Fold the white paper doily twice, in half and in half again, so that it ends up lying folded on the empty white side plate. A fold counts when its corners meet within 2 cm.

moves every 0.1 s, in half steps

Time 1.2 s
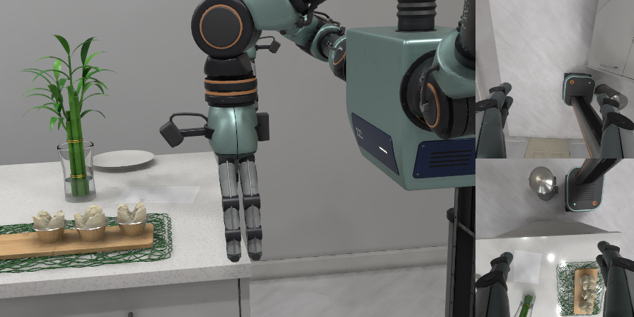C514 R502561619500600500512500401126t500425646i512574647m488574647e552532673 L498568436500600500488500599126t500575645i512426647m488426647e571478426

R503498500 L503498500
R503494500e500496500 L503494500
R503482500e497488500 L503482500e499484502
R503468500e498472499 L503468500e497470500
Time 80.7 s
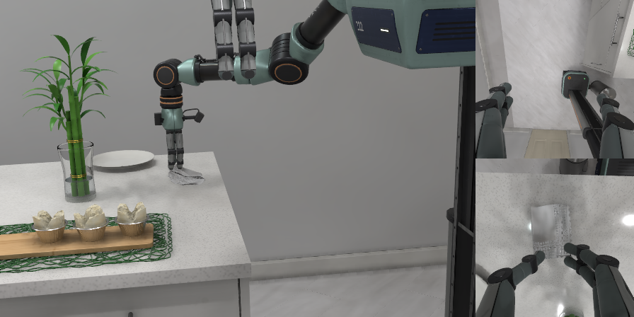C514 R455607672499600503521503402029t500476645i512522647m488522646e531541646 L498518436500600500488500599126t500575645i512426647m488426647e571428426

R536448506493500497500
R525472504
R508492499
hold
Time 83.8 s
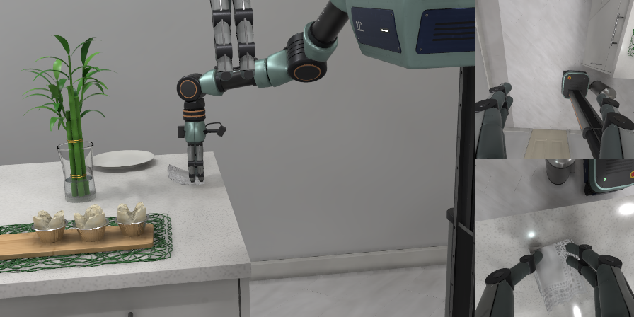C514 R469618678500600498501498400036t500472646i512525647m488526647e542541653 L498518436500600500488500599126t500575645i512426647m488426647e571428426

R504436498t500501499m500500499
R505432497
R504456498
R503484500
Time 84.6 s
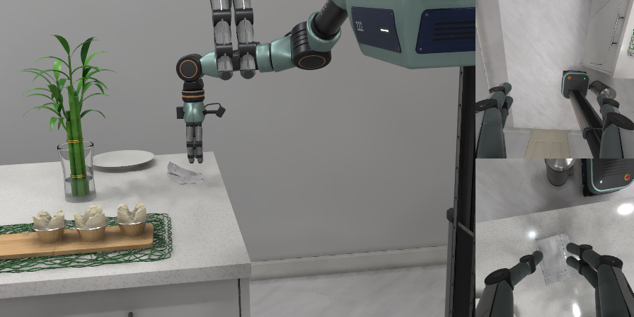C514 R469607677500600498501498400035t500473645i512526646m488525646e545535658 L498518436500600500488500599126t500575645i512426647m488426647e571428426

R499494492503516503500t500498500i500502500m500503500
R496490486506530505500t500496500i500504500m500505500
R493490484507536508500t500495500i500505500
R491492482507536508500m500504500
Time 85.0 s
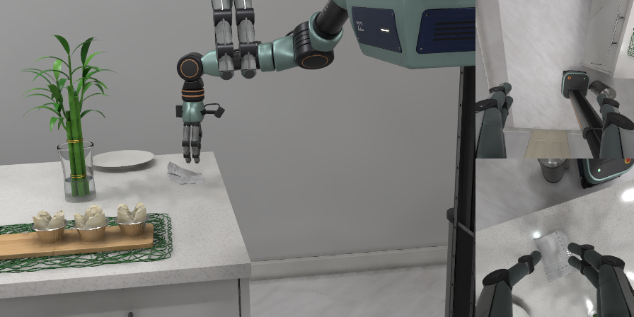C514 R468606675497600502484501401042t500470645i512529647m488529646e547535659 L498518436500600500488500599126t500575645i512426647m488426647e571428426

R494494482505536507500t500496500i500504500m500504500
R492494481505536507500t500496500i500504500m500504500
R491494482507538508500t500495500i500505500m500505500
R491496482508538506500
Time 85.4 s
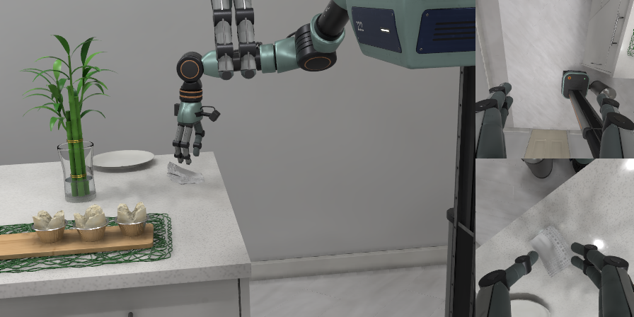C514 R465605672493599508457505410051t500465645i512533647m488534646e548536658 L498518436500600500488500599126t500575645i512426647m488426647e571428426

R494496482506536505500t500495500i500505500m500505500
R492496481505536507500i500504500
R491498482507536508500t500495500i500505500m500505500
R489500481507536508500i500504500
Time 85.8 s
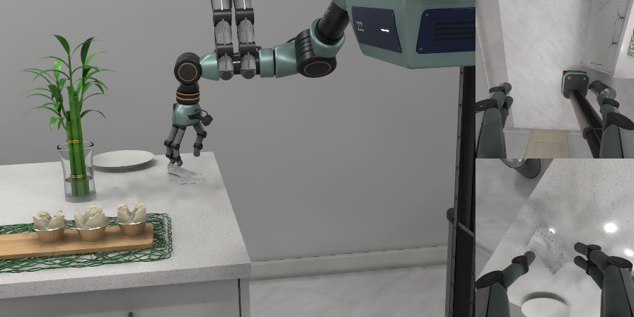C514 R463605668492598515434506425061t500460645i512538647m488538646e547540655 L498518436500600500488500599126t500575645i512426647m488426647e571428426

R491500482508536506500t500495500i500505500m500505500
R492500481506536505500
R492502481505536507500t500495500i500506500m500506500
R493504484507536508500i500504500m500504500
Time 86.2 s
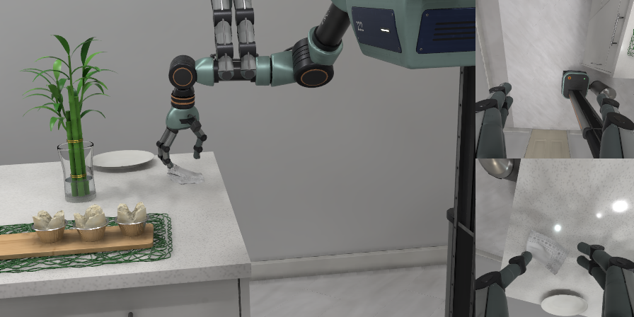C514 R461605665492597522416506446070t500455645i512543647m488543646e545545650 L498518436500600500488500599126t500575645i512426647m488426647e571428426

R493504484508536506500t500494500i500506500m500506500
R491504482508536506500t500496500i500503500m500503500
R493506484508536506500t500495500i500505500m500505500
R491506482507536508500
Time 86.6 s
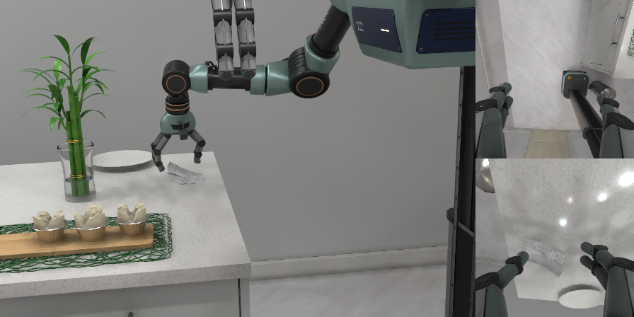C514 R459607662494595530404504471081t500450645i512548647m488548646e541550643 L498518436500600500488500599126t500575645i512426647m488426647e571428426

R493506484505536507500t500495500i500506500m500506500
R494506485505534507500t500496500
R498504490505522504500
R500498497
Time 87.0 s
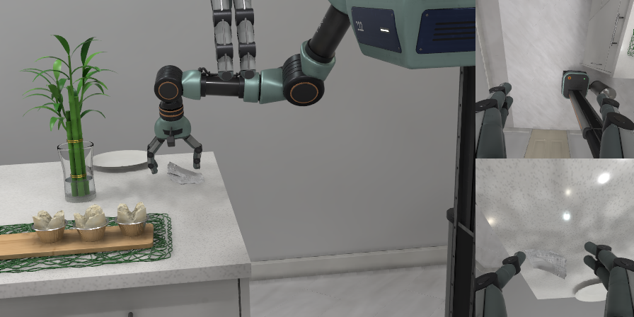C514 R457608659497594534400500492090t500446646i512553647m488553646e538553637 L498518436500600500488500599126t500575645i512426647m488426647e571428426

hold
hold
R507494508499482502500t500502500i500497500m500498500
R513490516499468504500t500505500i500496500m500495500
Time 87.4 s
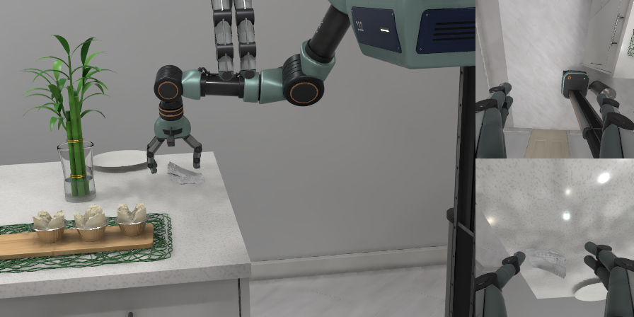C514 R457608659496594534401500489091t500445646i512554647m488554646e539553638 L498518436500600500488500599126t500575645i512426647m488426647e571428426

R515486520498462506500i500495500
R514486521496460505500i500499500m500498500
R512488523496460505500t500503500i500499500m500499500
R511490522496462505500t500502500i500495500m500495500
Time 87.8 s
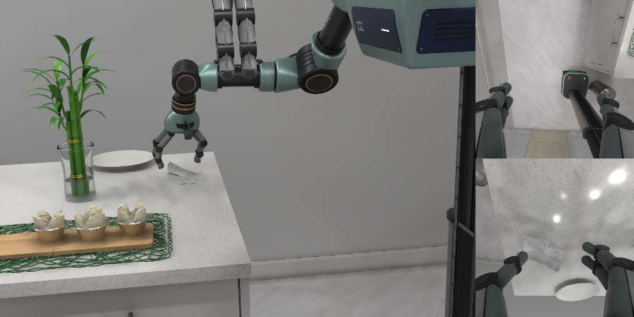C514 R459605664483594529408496461083t500450646i512550647m488550646e548547649 L498518436500600500488500599126t500575645i512426647m488426647e571428426

R510490523498462506500t500502500
R510490523499462504500t500506500i500495500m500495500
R510490523497462503500t500503500i500495500m500495500
R510492523496462505500t500506500i500495500m500495500
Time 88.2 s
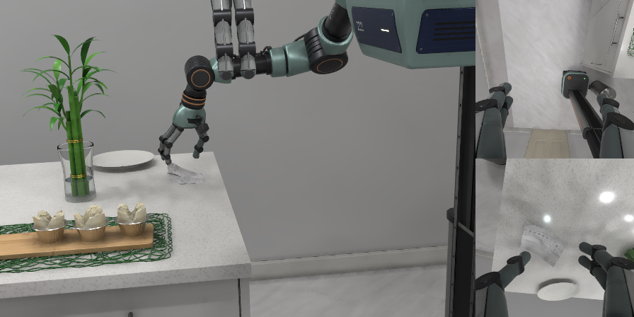C514 R460604668473594522423493437072t500455646i512545647m488544646e555537660 L498518436500600500488500599126t500575645i512426647m488426647e571428426

R510494526498462506500t500507500i500495500m500495500
R510494526498462506500t500509500i500495500m500495500
R508494525496462505500t500504500i500495500m500495500
R507494526497462503500t500505500i500495500m500495500
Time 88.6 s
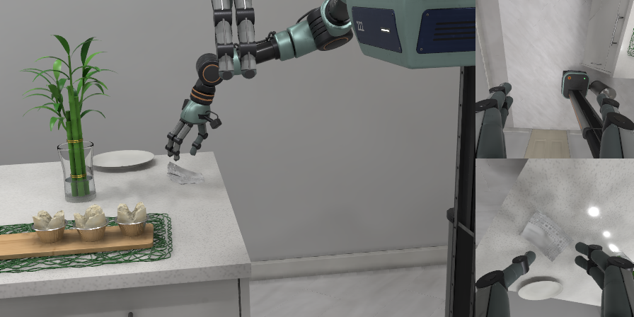C514 R462603673465593511445489418059t500462646i512539647m488539646e558523667 L498518436500600500488500599126t500575645i512426647m488426647e571428426

R506496525497462503500t500505500i500495500m500495500
R506496525498460506500i500495500m500495500
R506498525498462506500t500505500i500495500m500495500
R506498525499462504500t500505500i500495500m500495500
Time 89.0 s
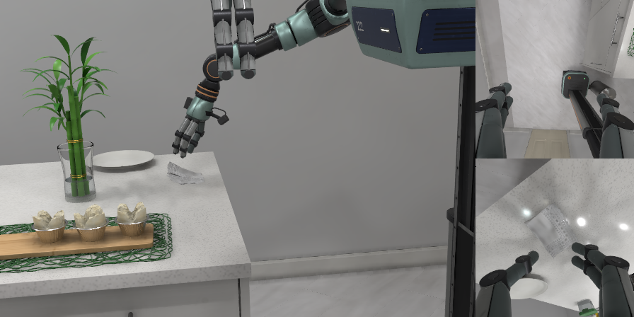C514 R463603679461592499470486406049t500467646i512533647m488533646e558517670 L498518436500600500488500599126t500575645i512426647m488426647e571428426

R506500525499460504500t500505500i500495500m500495500
R506504525499460504500t500505500i500495500m500495500
R501506524498462506500t500505500i500495500m500495500
R500506523498460506500t500505500i500495500m500495500
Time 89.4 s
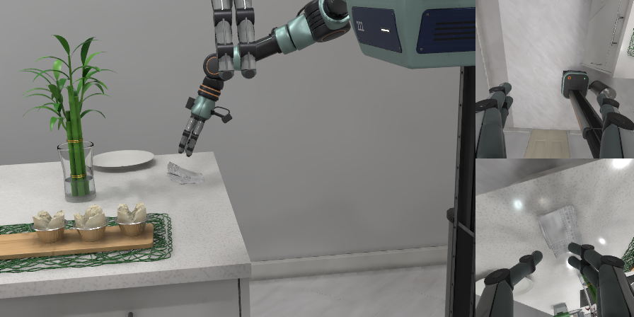C514 R463604684460591486499484401037t500473646i512528647m488527646e556521668 L498518436500600500488500599126t500575645i512426647m488426647e571428426

R498508522499460504500t500505500i500495500m500495500
R497514516499464504500i500495500m500495500
R492528504500478503500i500499500m500499500
R486538491t500504499i500497499m500498499
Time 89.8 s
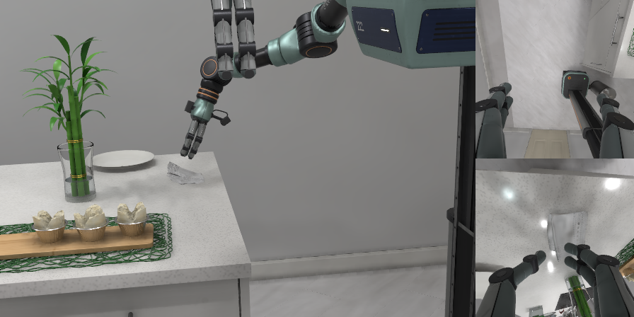C514 R462608687462589475523482404027t500478646i512523647m488522646e548530662 L498518436500600500488500599126t500575645i512426647m488426647e571428426

R486536486t500502500i500498500m500499500
R490528487500500500500t500503499i500497499m500498499
R492520491t500498500i500499500m500499500
R494516495t500498500
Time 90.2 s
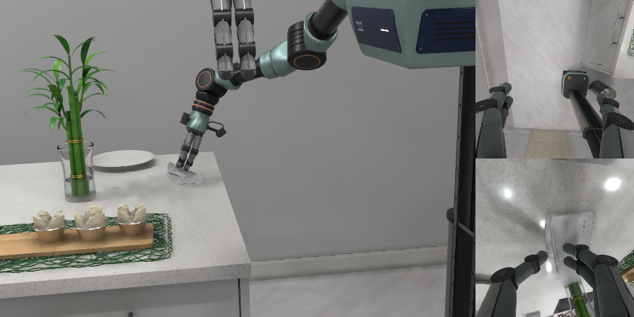C514 R459615685463589474524482405023t500480645i512520646m488521646e542535657 L498518436500600500488500599126t500575645i512426647m488426647e571428426

hold
Rm500500501
R503498500
hold
Rt500503500i500497500m500496500
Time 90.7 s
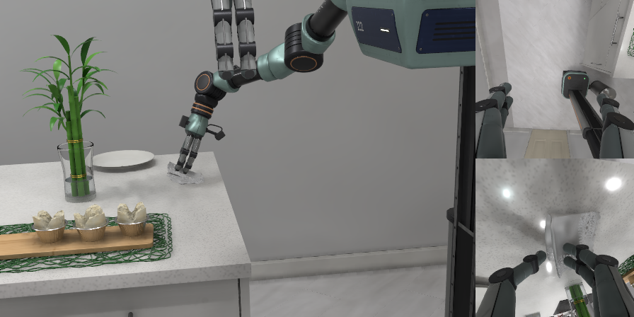C514 R458616685463589474524482404025t500478645i512521646m488521647e541536656 L498518436500600500488500599126t500575645i512426647m488426647e571428426

Rt500504501i500496501m500495500
R501496498m500495500
Rt500501500i500499500m500498500
R503496500t500504499i500497499m500496499
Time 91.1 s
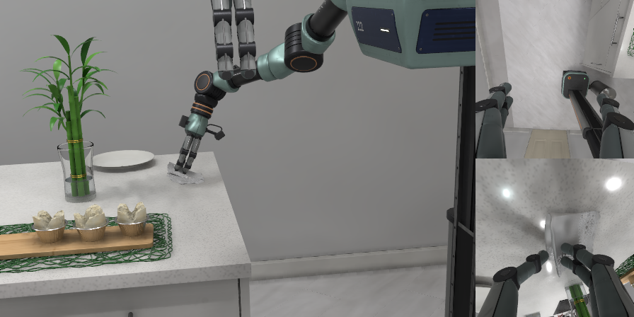C514 R458616685463589474524482404017t500482646i512517647m488516647e541536656 L498518436500600500488500599126t500575645i512426647m488426647e571428426

Rt500502500i500498500m500499500
Rt500501500
Rt500503500i500497500m500497500
Ri500498499m500498499
Rt500504499i500497499m500497499
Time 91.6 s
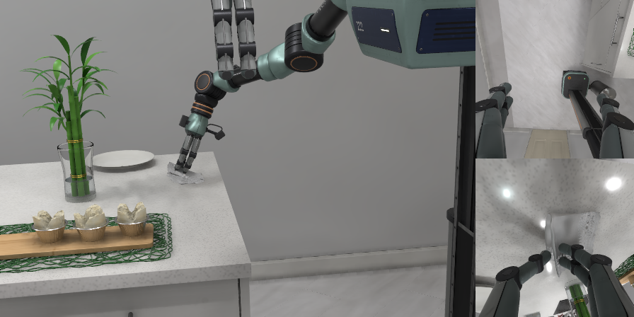C514 R458616685463589474524482404009t500487645i512513646m488513646e541536656 L498518436500600500488500599126t500575645i512426647m488426647e571428426

Rt500501500i500499500m500499500
Rt500502499i500498500m500498500
Rt500501500i500501500m500501500
Rt500503499i500498499m500499499
Rt500503501i500496501m500496501
Rt500503501i500496501m500497501
Rt500503501i500496501m500497501
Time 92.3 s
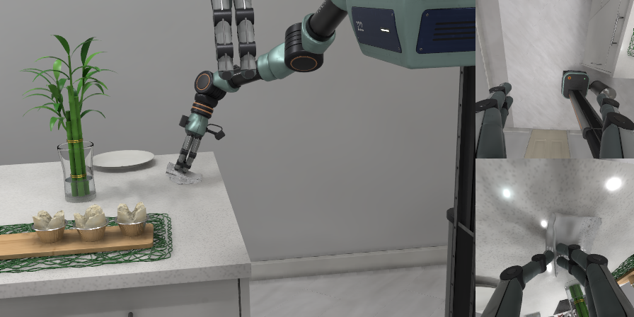C514 R458616685463589474524482404002t500491646i512510647m488510647e541536656 L498518436500600500488500599126t500575645i512426647m488426647e571428426

Rt500505500i500494500m500495500
Rt500505500i500494500m500494500
R503496497501500498500t500506500i500493500m500494500
R501492498502498494500t500507499i500493499m500493499
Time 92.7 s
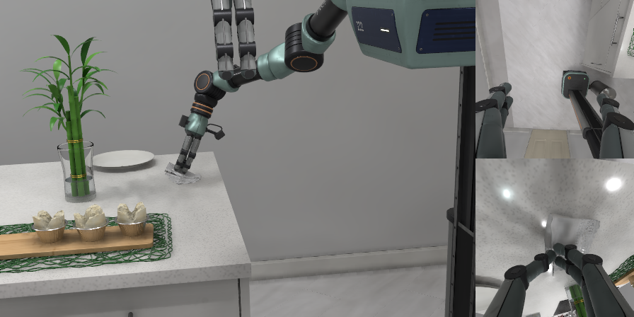C514 R458616685464590475523483404000t500493647i512506648m488506648e541536656 L498518436500600500488500599126t500575645i512426647m488426647e571428426

R501488498503498490500t500505498i500495498m500496498
R500482497505496481500t500507497i500493497m500494498
R500476497507494472500t500508497
R497468497510494469500m500494498
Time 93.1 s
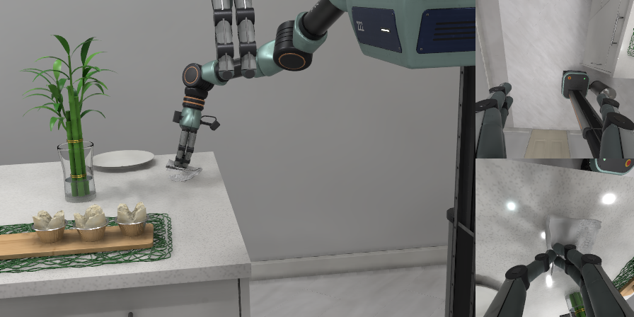C514 R458612685479595477524483404000t500494647i512506648m488505648e534535654 L498518436500600500488500599126t500575645i512426647m488426647e571428426

R498462496510494469500
R500456497508494471500
R503456497506496477500
R503470497503498487500
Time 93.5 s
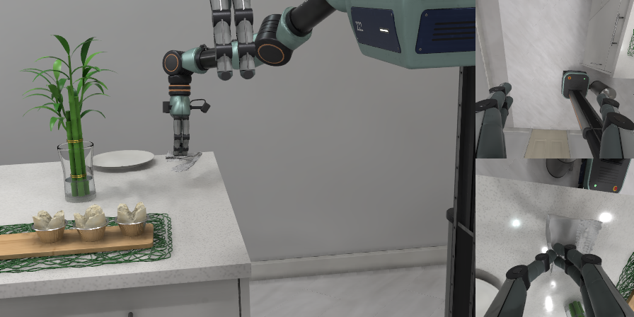C514 R458604685498598482524483404000t500494647i512506648m488506648e524530651 L498518436500600500488500599126t500575645i512426647m488426647e571428426

R504486498
hold
hold
hold
hold
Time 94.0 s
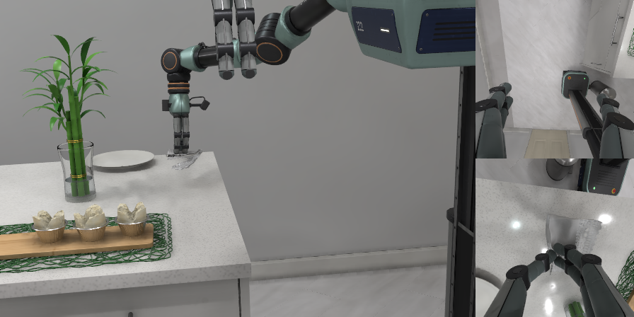C514 R458603685499598482524483404000t500494647i512506648m488506648e523530650 L498518436500600500488500599126t500575645i512426647m488426647e571428426

R534498484501498486500
R568498470501496473500
R582500466502496468500
R582500466500496469500
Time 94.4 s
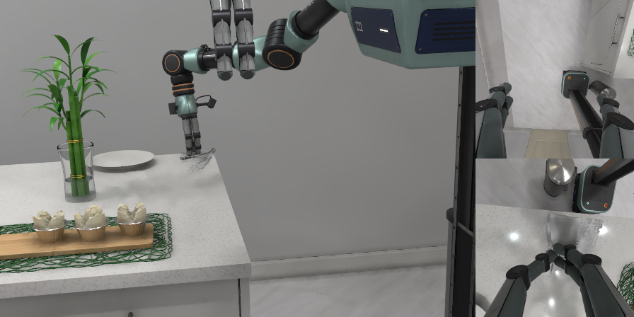C514 R467604681512598483523480405000t500494647i512506648m488506648e530534652 L498518436500600500488500599126t500575645i512426647m488426647e571428426

R579506463500496469500
R577514462501496467500
R570526464501496467500
R562538468500498469500
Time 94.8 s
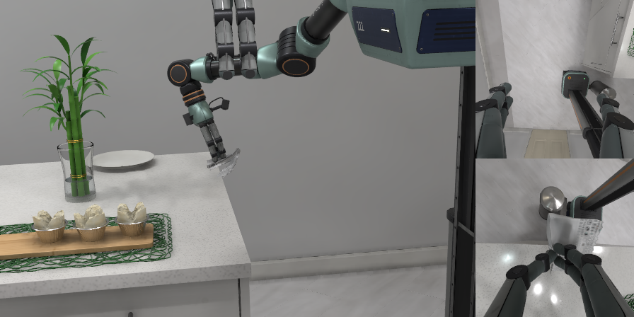C514 R485607672538591484520475405000t500494647i512506648m488505648e536539652 L498518436500600500488500599126t500575645i512426647m488426647e571428426

R536546480499498482500
R512546492
R498536499
R496524499500500500500
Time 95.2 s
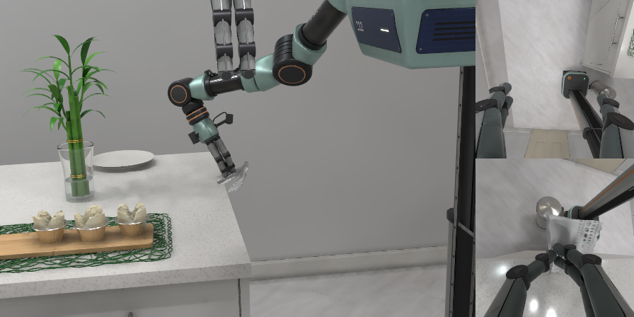C514 R490616669545588484519473406000t500494647i512506648m488505648e533542646 L498518436500600500488500599126t500575645i512426647m488426647e571428426

R491510498
R488502496
R491500498500500513500
R493502499498500524500
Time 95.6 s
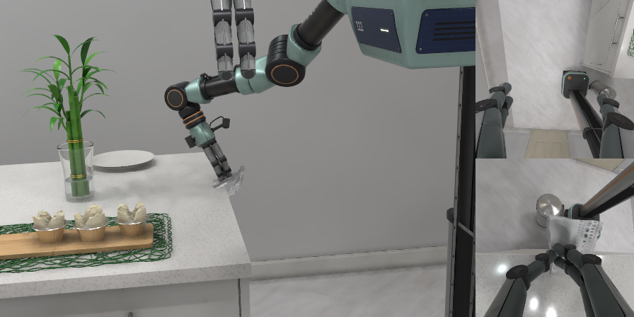C514 R487618669544588484519473406000t500494647i512506648m488505648e531543645 L498518436500600500488500599126t500575645i512426647m488426647e571428426

R499502502497500526500
R498502499496500527500
R495502496495500529500
R494502498496500527500
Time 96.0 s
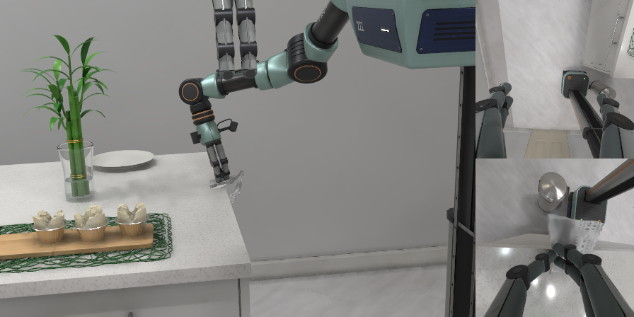C514 R485620669523596482525476406000t500494647i512506648m488505648e543542652 L499518436500600500488500599126t500575645i512426647m488426647e571428426

R496500499497500516500
hold
hold
hold
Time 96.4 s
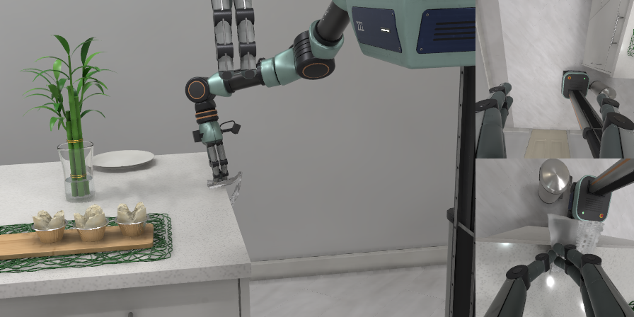C514 R484620669517597481527477407000t500494647i512506648m488505648e546540655 L498518436500600500488500599126t500575645i512426647m488426647e571428426

R498502499497502513500
R496504499496502525500
R497502500496500527500
R494504498497500526500
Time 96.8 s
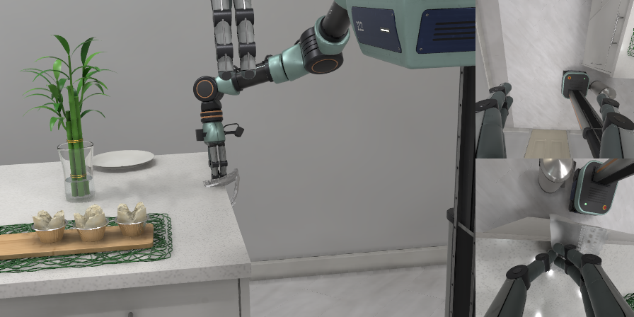C514 R483621669504598479530479407000t500494647i512506648m488505648e553537659 L498518436500600500488500599126t500575645i512426647m488426647e571428426

R484504495499500517500
R475502496499500507500
R471502495
R471502495
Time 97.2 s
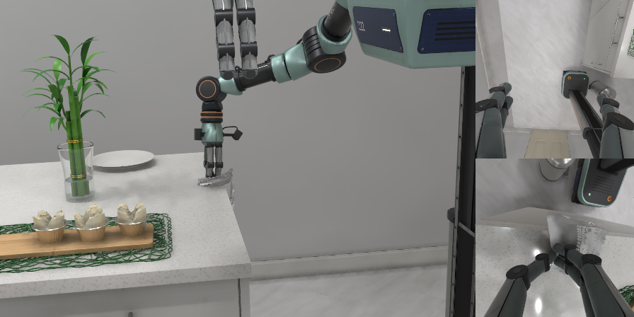C514 R478621668496598478531481407000t500494647i512506648m488505648e552538658 L498518436500600500488500599126t500575645i512426647m488426647e571428426

R474502494
R477502497
R480502496
R480502496
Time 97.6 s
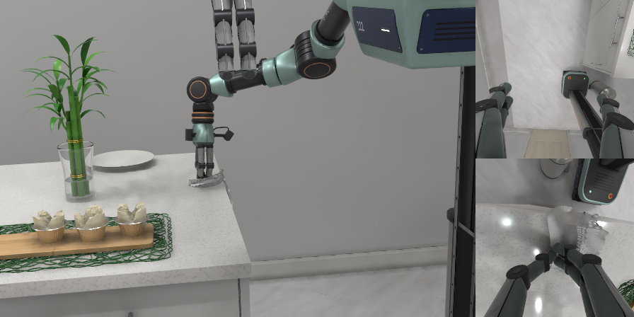C514 R473621667496598478531480407000t500494647i512506648m488505648e546541654 L498518436500600500488500599126t500575645i512426647m488426647e571428426

R478502495
R478502495
R487502497
hold
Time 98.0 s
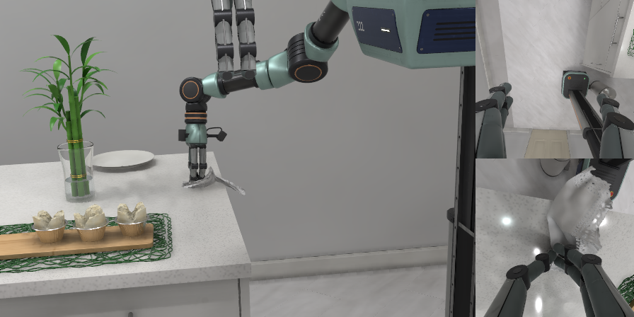C514 R468621667496598478531480407000t500494647i512506648m488505648e542542652 L498518436500600500488500599126t500575645i512426647m488426647e571428426

R501502498
hold
R498502499
R480502496
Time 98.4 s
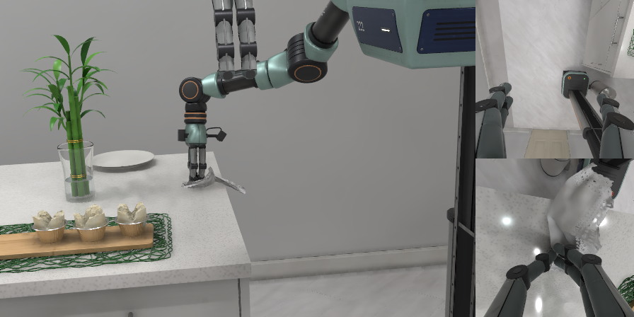C514 R468621667496598478531481407000t500494647i512506648m488505648e542542651 L498518436500600500488500599126t500575645i512426647m488426647e571428426

R460502496
R447502496
R447500496
R448500494
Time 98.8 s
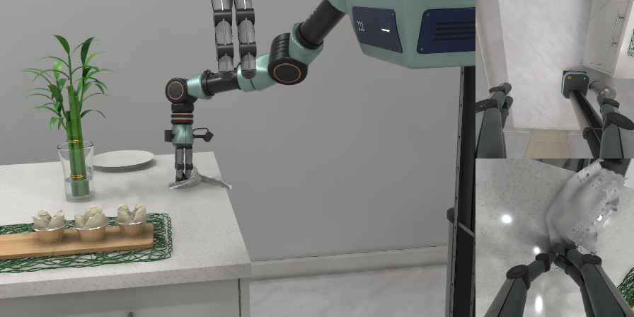C514 R460621667496597478531480407000t500494647i512506648m488505648e528541645 L498518436500600500488500599126t500575645i512426647m488426647e571428426

R451500494503500500500
R469500493517498498500t500503497i500496497m500497498
R491498492529496495500t500502498i500497498m500498498
R502496494523498498500t500492499i500508499m500508499
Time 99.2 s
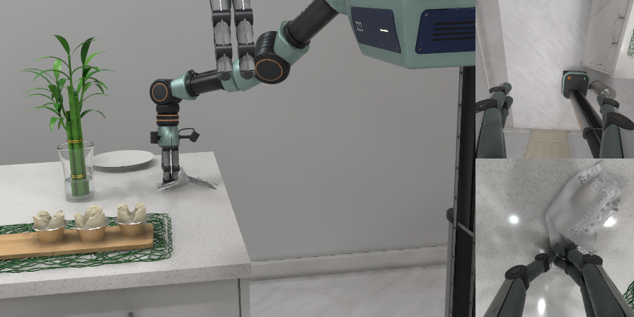C514 R451621666498599488532490406000t500493646i512506648m488505647e521541640 L498518436500600500488500599126t500575645i512426647m488426647e571428426

R504492498508500499500t500498499i500501499m500502499
R504478501t500490499i500510499m500511500
R503462500501502498500t500497499i500503499m500503500
R507440498505510497500t500490500i500511500m500511500
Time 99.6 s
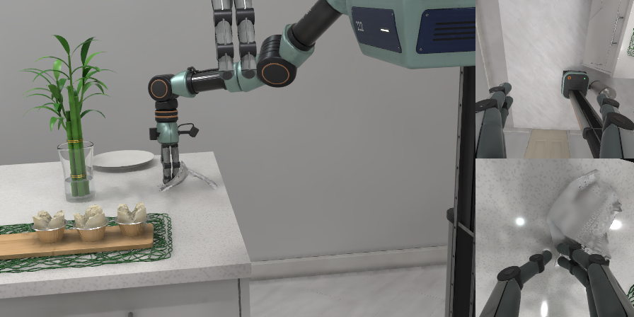C514 R451617666499600493531493405009t500486645i512512646m488513647e524542641 L498518436500600500488500599126t500575645i512426647m488426647e571428426

R512430494508522496500t500497500i500504500m500504500
R512446494505530497500t500489500i500511500m500511500
R510472498501534498500t500496500i500504500m500504500
R508486499501536498500t500489500i500511500m500511500
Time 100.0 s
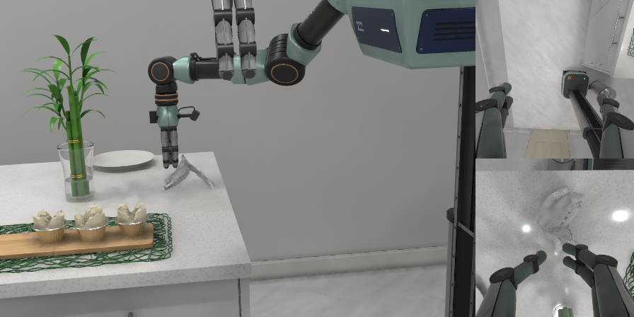C514 R453606665500600497512497401026t500478645i512521646m488521647e529542645 L498518436500600500488500599126t500575645i512426647m488426647e571428426

R506490499500536500500t500497500i500504500m500504500
R507490498500536500500t500489500i500511500m500511500
R507490498498536499500t500497500i500504500m500503500
R508488496500536500500t500490500i500510500m500510500
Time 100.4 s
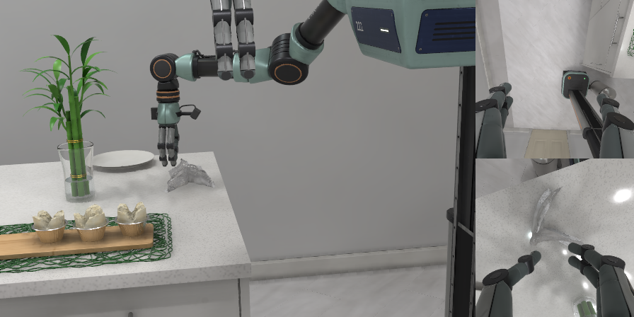C514 R454605665500600497484497401043t500469646i512530646m488530647e531542646 L498518436500600500488500599126t500575645i512426647m488426647e571428426

R510488498500536500500t500497500i500503500m500503500
R510490498501536498500t500492500i500508500m500508500
R510490498501536498500t500497500i500503500m500503500
R509490495500536500500t500493500i500507500m500507500
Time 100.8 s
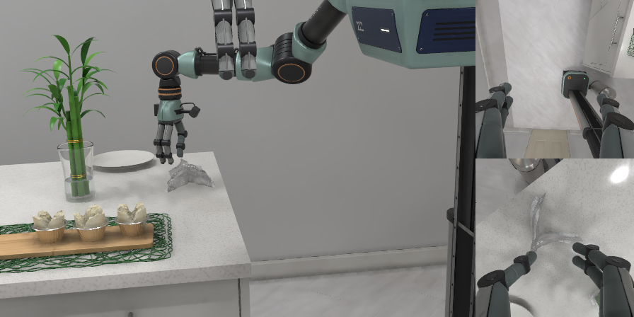C514 R456603665500600498459499409056t500463646i512536647m488536647e533541648 L498518436500600500488500599126t500575645i512426647m488426647e571428426

R509490495500538500500t500497500i500504500m500504500
R511492496500536500500t500494500i500506500m500506500
R509492495500536500500
R511494493500536500500t500494500i500505500m500506500
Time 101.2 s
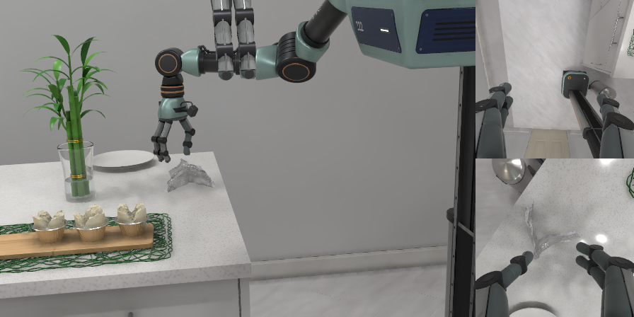C514 R457601664499600499435499424067t500457646i512542647m488541647e536541650 L498518436500600500488500599126t500575645i512426647m488426647e571428426

R511494493500536500500m500504500
R511494493500536500500t500495500i500505500m500505500
R511496493500536500500i500504500m500504500
R512496492500536497500t500496500i500505500m500505500
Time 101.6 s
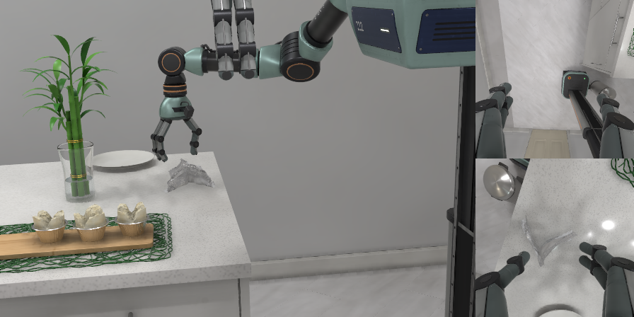C514 R459601662499600500417499444077t500452646i512546647m488547647e538541651 L498518436500600500488500599126t500575645i512426647m488426647e571428426

R511496493500536497500t500497500i500504500
R511498493500536500500t500496500i500505500m500504500
R511498493500536500500
R512498492500536500500t500496500i500504500m500504500
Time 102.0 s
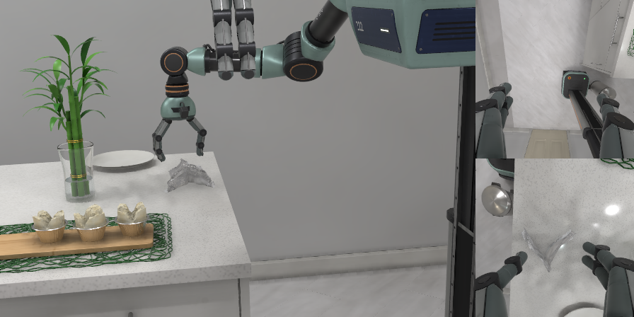C514 R460600661500600500406500465085t500448646i512551647m488551647e540541652 L498518436500600500488500599126t500575645i512426647m488426647e571428426

R510498490500534500500
R507498495500522500500
R504498498
hold
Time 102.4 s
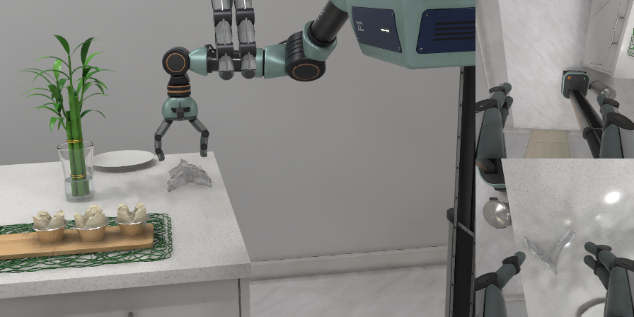C514 R462600660500600500401500485091t500445646i512554647m488554647e541541652 L498518436500600500488500599126t500575645i512426647m488426647e571428426

hold
R503498503501484498500t500501500i500499500m500499500
R501496506500470497500t500502500i500498500m500498500
R501496506498464496500t500506500i500497500
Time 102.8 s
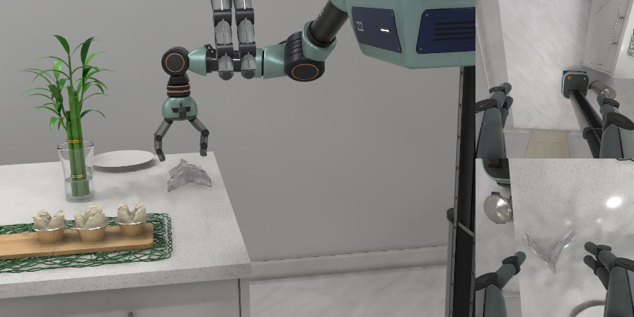C514 R462600660501600500403501474089t500446646i512553647m488553647e540541652 L498518436500600500488500599126t500575645i512426647m488426647e571428426

R502496507498464496500t500503500i500497500m500498500
R502496507497464497500
R502496507497464497500t500501500i500498500m500498500
R501496506500464497500t500498500i500499500m500500499
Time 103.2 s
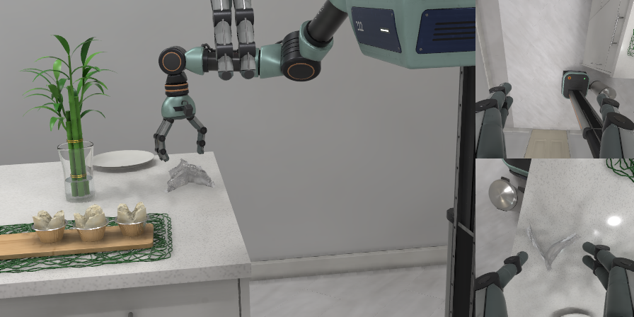C514 R462600662504600498414502449084t500449646i512550647m488551647e538541651 L498518436500600500488500599126t500575645i512426647m488426647e571428426

R501496506500462497500t500501500i500497500m500498500
R502496504498464496500i500497500m500497500
R503496505498466496500i500498500m500498500
R501496506500464497500t500503500i500498500m500497500
